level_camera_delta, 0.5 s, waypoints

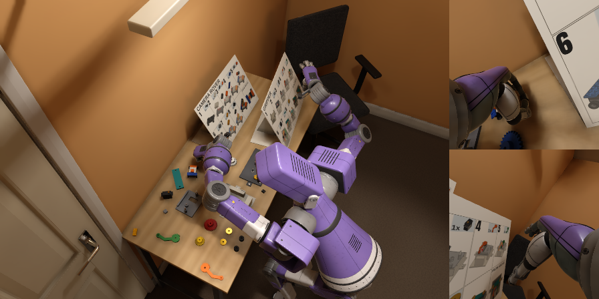R 365 1256 1331, -7 77 64, -8 -64 76, 96, tips 15 -12 123, 21 106 124, 4 106 125, -13 107 122. L -129 1473 984, 0 100 0, 95 0 -30, 4, tips 18 -33 106, 18 -60 108, 7 -44 64, -10 -42 56. Base. Camera 1495, -1 82 58, 100 2 0

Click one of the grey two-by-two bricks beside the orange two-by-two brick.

R500500500t500500500i500500500m500500500r500500500 L458474449500480500496t501491496i502509495m500500500r500500501
